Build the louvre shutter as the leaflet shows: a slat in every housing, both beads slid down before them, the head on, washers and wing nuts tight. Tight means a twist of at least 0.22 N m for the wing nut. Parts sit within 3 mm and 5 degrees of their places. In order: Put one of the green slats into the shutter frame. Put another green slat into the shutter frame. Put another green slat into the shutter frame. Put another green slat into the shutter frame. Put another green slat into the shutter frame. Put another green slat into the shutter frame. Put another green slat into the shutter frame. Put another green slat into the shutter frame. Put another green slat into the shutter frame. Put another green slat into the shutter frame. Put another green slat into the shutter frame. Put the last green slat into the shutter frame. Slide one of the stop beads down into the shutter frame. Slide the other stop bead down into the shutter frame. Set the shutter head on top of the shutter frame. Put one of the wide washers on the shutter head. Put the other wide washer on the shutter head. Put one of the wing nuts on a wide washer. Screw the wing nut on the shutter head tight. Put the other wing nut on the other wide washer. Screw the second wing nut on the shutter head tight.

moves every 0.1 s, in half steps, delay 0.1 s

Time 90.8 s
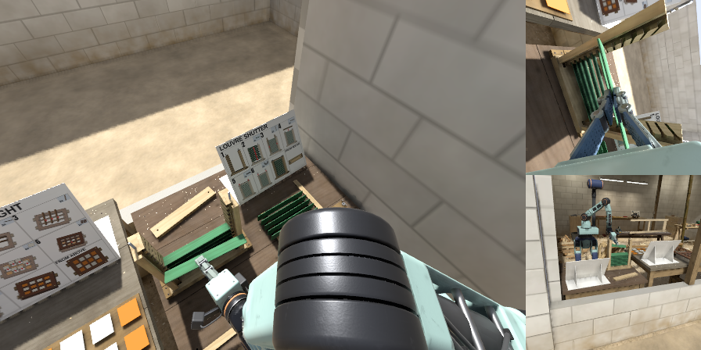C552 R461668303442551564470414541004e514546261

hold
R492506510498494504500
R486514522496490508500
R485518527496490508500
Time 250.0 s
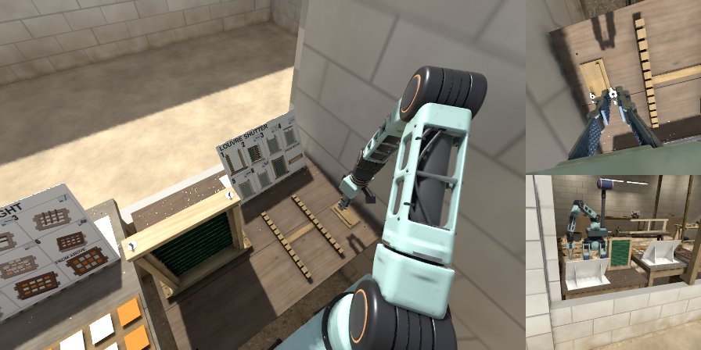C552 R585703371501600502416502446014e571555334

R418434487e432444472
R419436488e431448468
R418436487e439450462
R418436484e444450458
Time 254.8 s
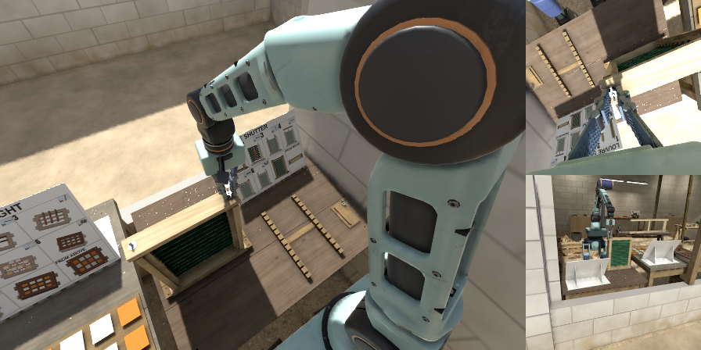C552 R479633341500600501406500466014e527516284

R500504497500614503500
R500504497500614500500
R500504497500606500500
R500504497500566500500
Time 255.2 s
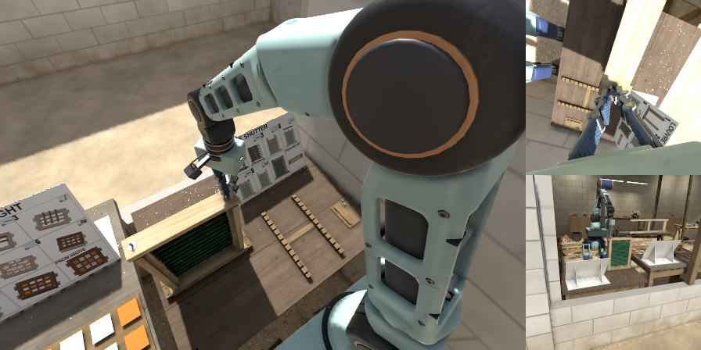C552 R479633341500600501412499547014e524516282

hold
hold
hold
R500504497500502500515
R500504497500502500508
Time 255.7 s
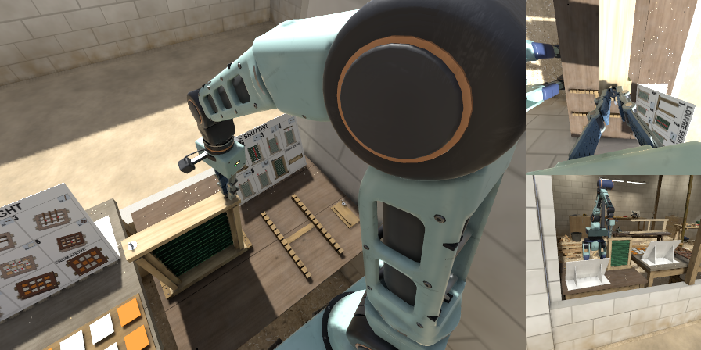C552 R479633341500600501422499563014e524516282

hold
hold
R498488501
R500468503
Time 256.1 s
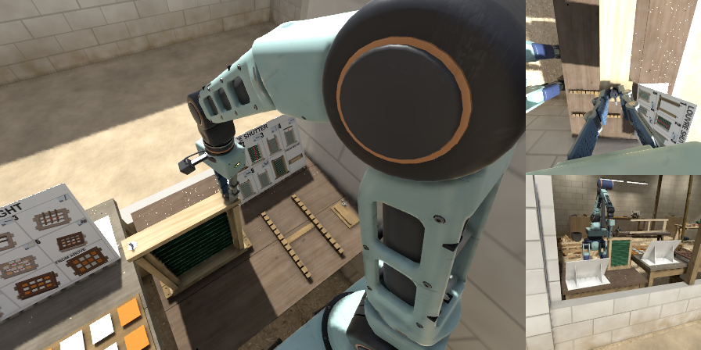C552 R479634341500600501423499564022e524516282

R490466510500500500486
R473486521
R470504523
hold
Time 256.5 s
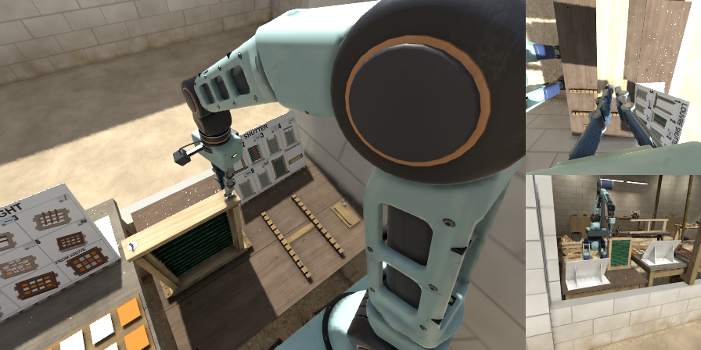C552 R477629343500600501423499564007e523517282

R498500501
hold
R498500501500500500494
R498500501
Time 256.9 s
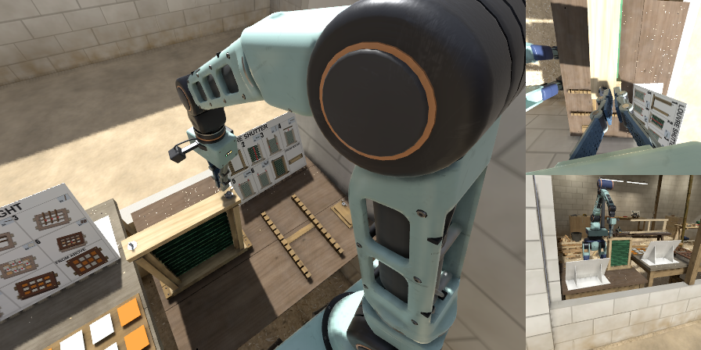C552 R475629345500600501423499564006e522518283

hold
hold
R500506500
R500516500
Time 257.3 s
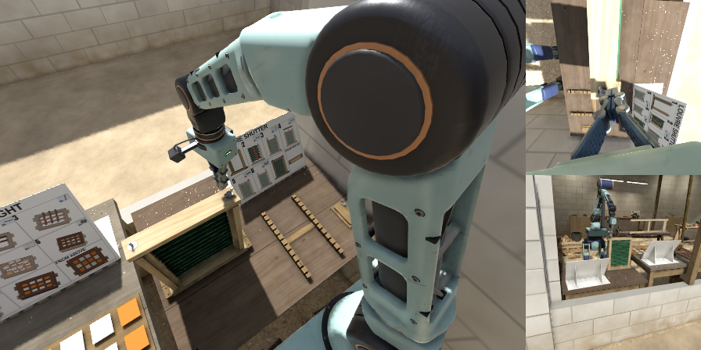C552 R475629345500600501423500564000e521518283

R509518506500492500500
R521510517500476500500
R535502515500466500500
R539500500500464500500
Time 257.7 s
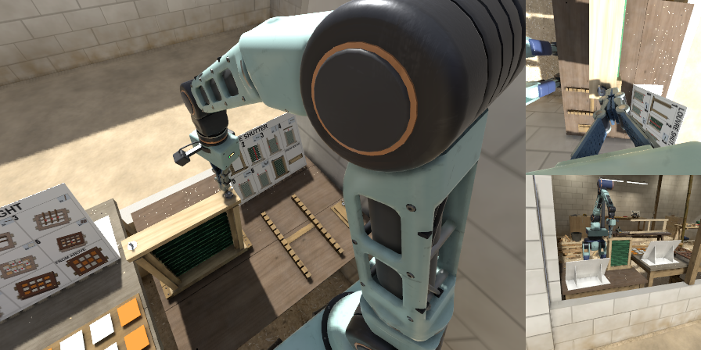C552 R478632347500600501416500554000e522518285

R536498482500464500500
R533500470500464500500
R518500463500464500500
R502500457499466498500
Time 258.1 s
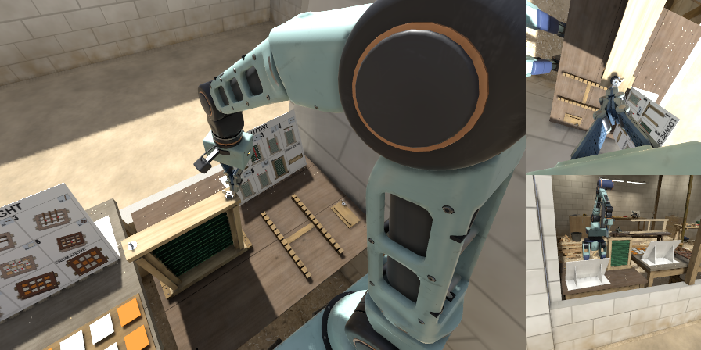C552 R484632344499600501406499533000e527516282

R485500457498464497500
R468500468499464498500
R459500487500464500500
R454502498498464501500
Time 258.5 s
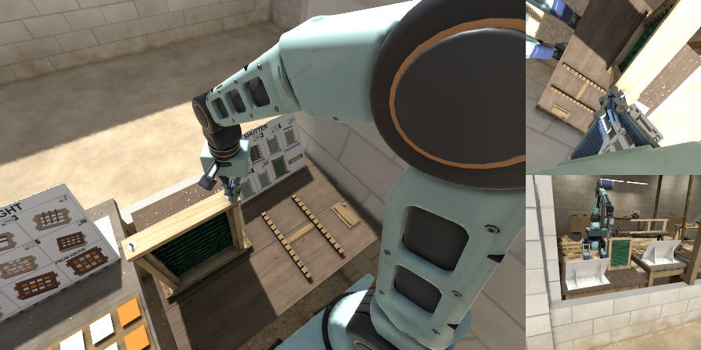C552 R482632336500600501400500507000e529514279

R458502512498466501500
R473500531500466500500
R490500541500466500500
R498500546501464502500
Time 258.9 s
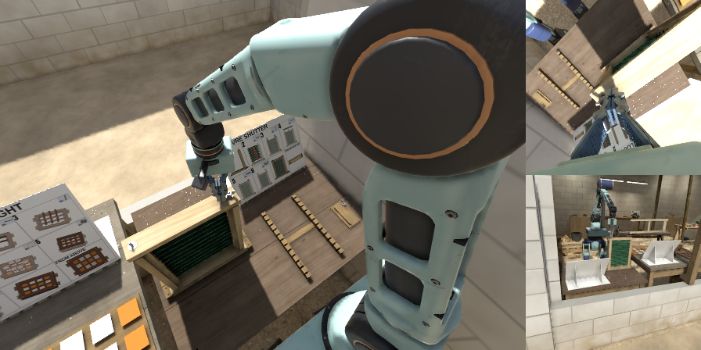C552 R474632338500600500402500481000e524517283

R514500541500464500500
R531500530500464500500
R531498520503472500500
hold
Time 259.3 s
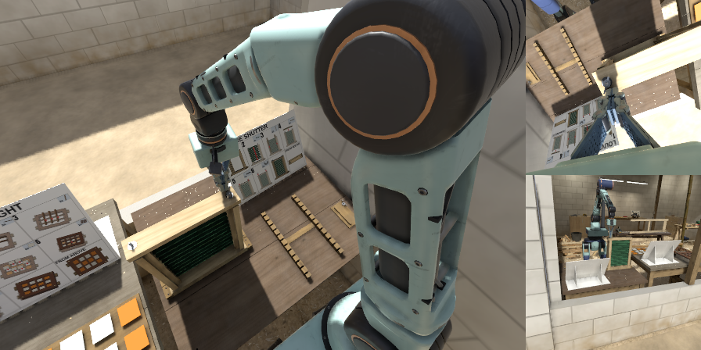C552 R476632346500600500411500454000e524518288

R503500500
hold
hold
R517500493500486500500
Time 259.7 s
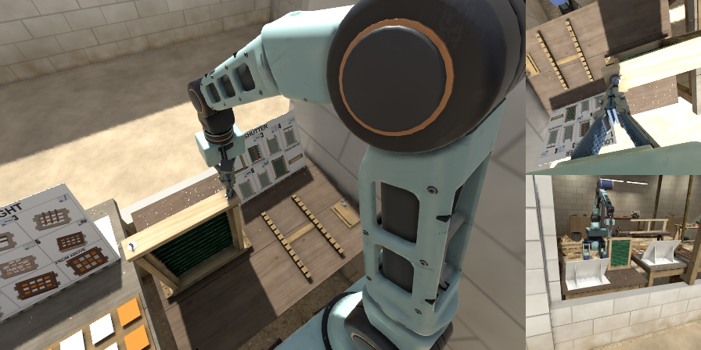C552 R479632347499600501414500450000e526518288

R533500484499470498500
R539500473499464498500
R532500466499464498500
R510500459500464500500
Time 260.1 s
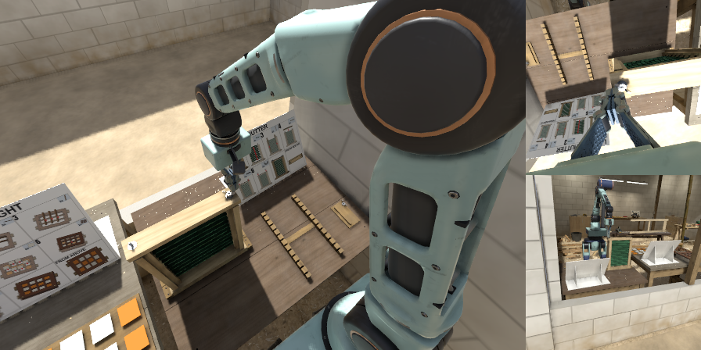C552 R484632344500600501423500436000e529516285

R487500460499464498500
R473500465499464498500
R462500470499464498500
R460500491499464498500
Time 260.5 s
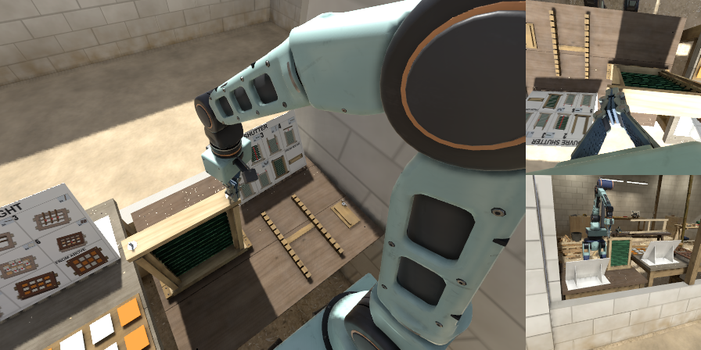C552 R483632337500600501444501417000e531514281

R459500511498464501500
R463500528498464501500
R476500536500464500500
R495500542500464500500
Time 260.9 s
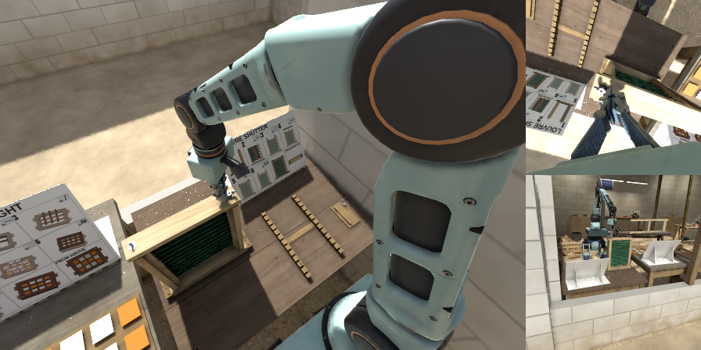C552 R475632338500600500468500405000e527516285

R508500543501464502500
R524502534501466502500
R537500518500466500500
R544498504500466500500
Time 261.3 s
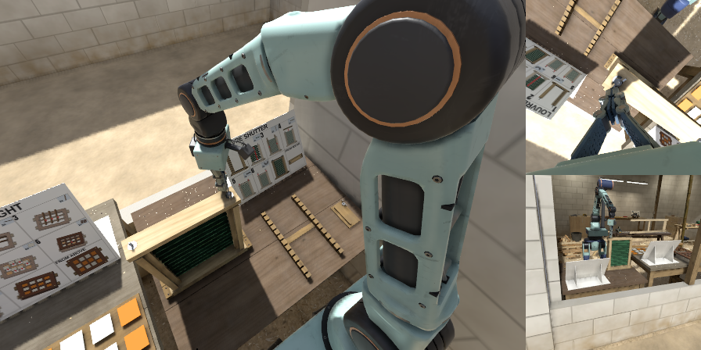C552 R476633346500600500495500400000e527518290

R548500496502464499500
R536500478500464500500
R520500462499464498500
R504500453499464498500
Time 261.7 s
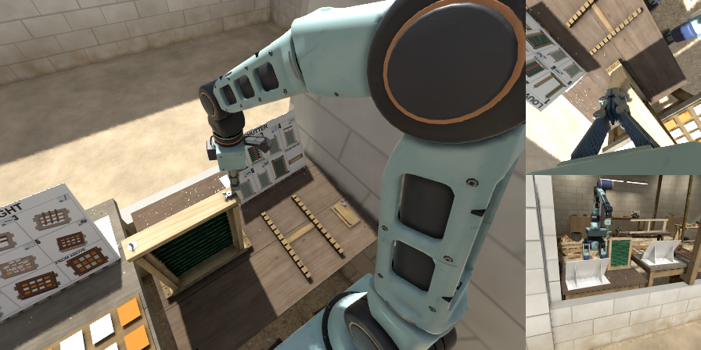C552 R484632345499600501521501402000e532516287

R491500455499464498500
R474500467499466498500
R464502476499466498500
R457500494500464500500
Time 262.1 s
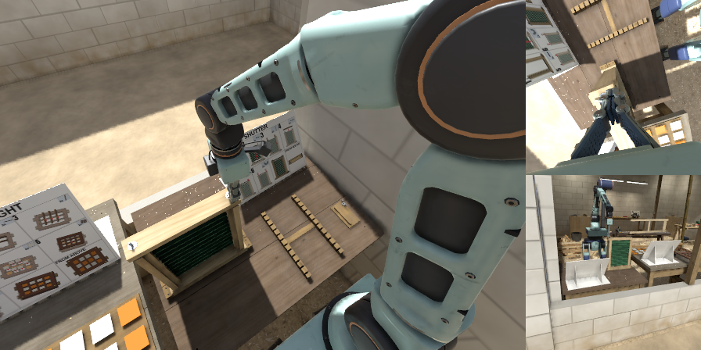C552 R483633336500600501546501411000e534514283

R460500513500464500500
R467500530500466500500
R470500538501464502500
R493500542500464500500
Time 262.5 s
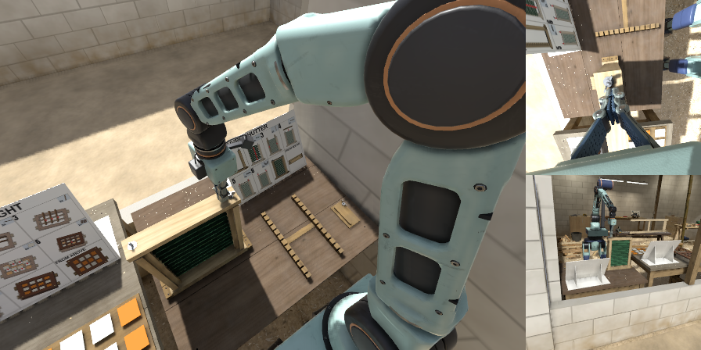C552 R475632338500600501568500427000e530517288

R515500539500464500500
R530500533501466502500
R540500526501466502500
R542500505500466500500
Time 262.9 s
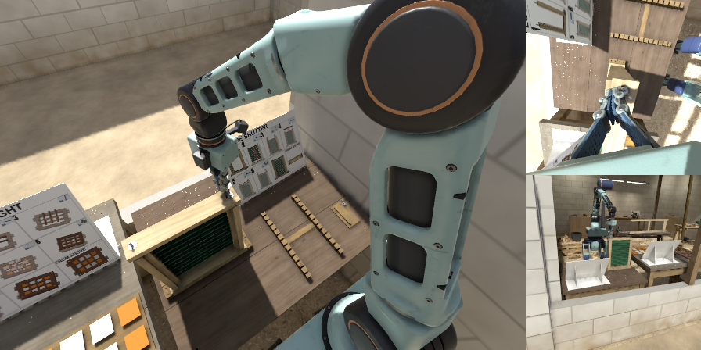C552 R476633346500600501585501448000e531518293

R541500489500464500500
R535502473499464498500
R521500461499464498500
R504500456500464497500
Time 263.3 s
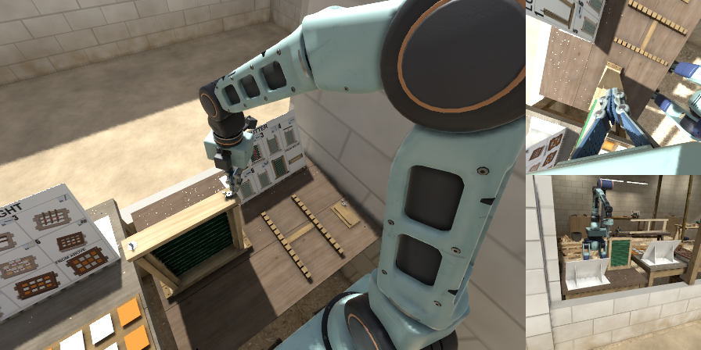C552 R484633344499600501596501472000e536516290

R495498455499466498500
R491488470500478500500
R494480495500492500530
R481482518
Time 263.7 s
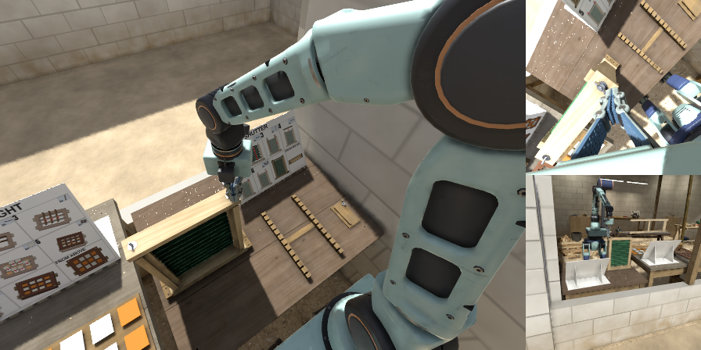C552 R484632336500600501600501494000e537514285

R468488532
R476498524
R491500508
hold
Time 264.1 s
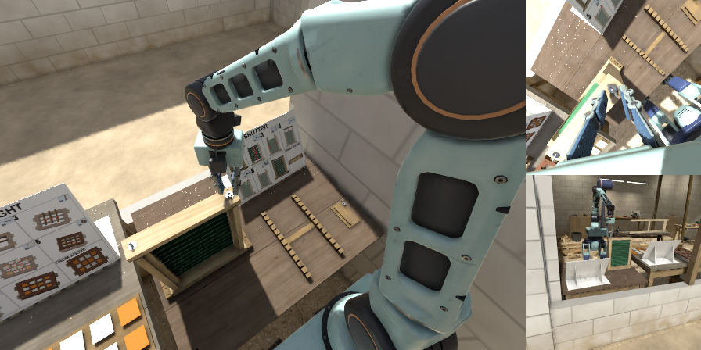C552 R480629341500600500600500495030e535516289

hold
hold
hold
hold
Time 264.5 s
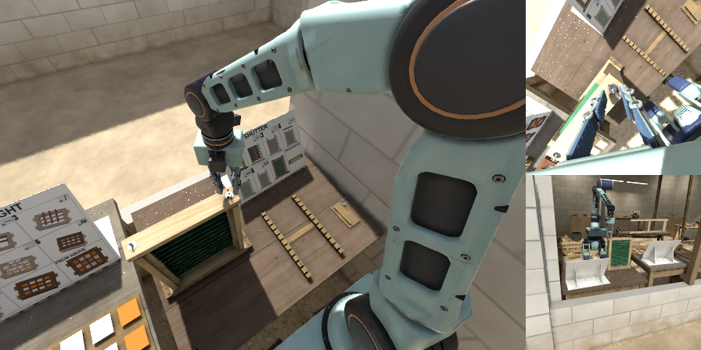C552 R480629341500600501600500495030e535516289

R498514501
R496526501
R497526500
R499518498
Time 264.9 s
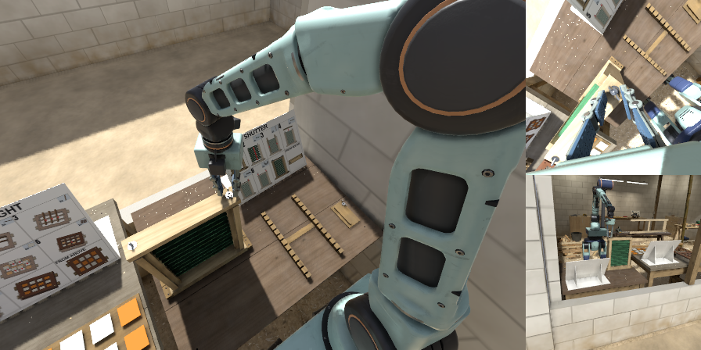C552 R479632341500600501600500494030e534516290

R502510499
hold
hold
R500500500500500500470
hold
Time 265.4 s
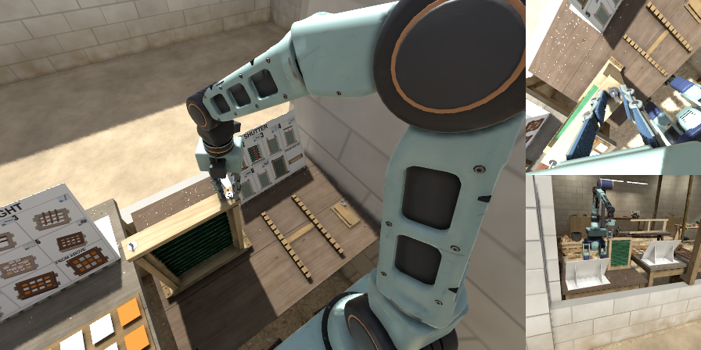C552 R479634341500600501600500494030e534517291

hold
hold
hold
hold
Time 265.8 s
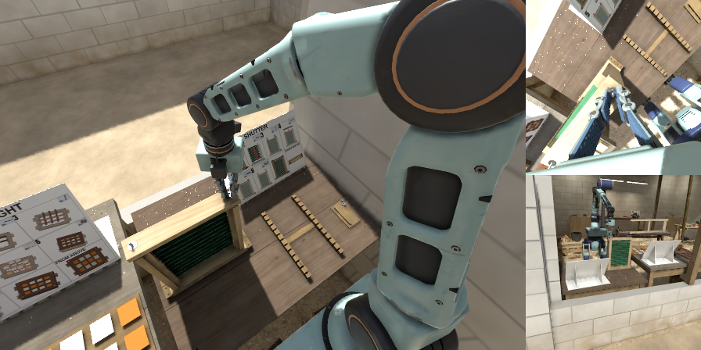C552 R480634341500600501600500494014e534517291

R496498501500508500500
R496498501500544500500
R496498501501584502500
R496498501501604502500
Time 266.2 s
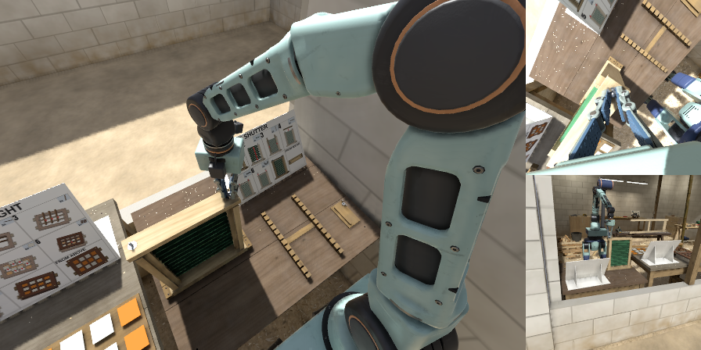C552 R479634341500600500598500481013e533517291

R496498501500608503500
R496498501500608503500
R497498502501608502500
R497498502501608502500
